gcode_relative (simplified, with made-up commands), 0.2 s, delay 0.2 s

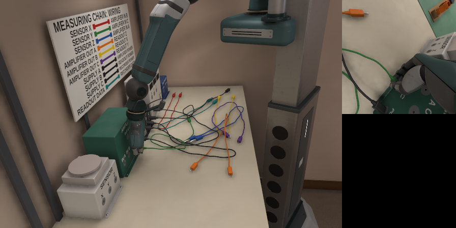R 256 544 45, 42 -32 -85, -45 74 -50, 8, tips 18 31 124, 21 54 125, 7 54 125. Base. Camera -394 1037 567, 62 -65 -44, -75 -66 -9

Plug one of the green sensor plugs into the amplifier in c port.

G91 G1 X2.4 Y1.9 Z0.2 A0.0 B0.0 C0.0 S0.0
M100 (index) 0.8 0.7 1.1
M100 (base) 0.2 0.0 -0.1
